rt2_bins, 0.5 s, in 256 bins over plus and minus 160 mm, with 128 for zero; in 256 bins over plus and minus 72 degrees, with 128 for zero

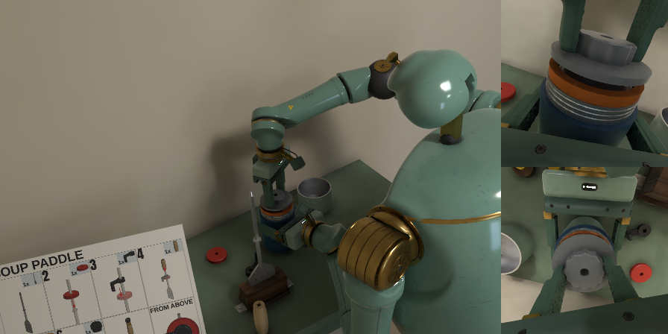R 544 32 154, 0 0 -100, -27 96 0, 47. L 553 31 77, 99 -2 -15, -2 -100 0, 91. Base. Camera -437 948 1223, 61 -53 -59, -71 -70 -10

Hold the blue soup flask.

0 128 128 127 128 128 91 192 128 128 128 128 128 128 88 128 128 128
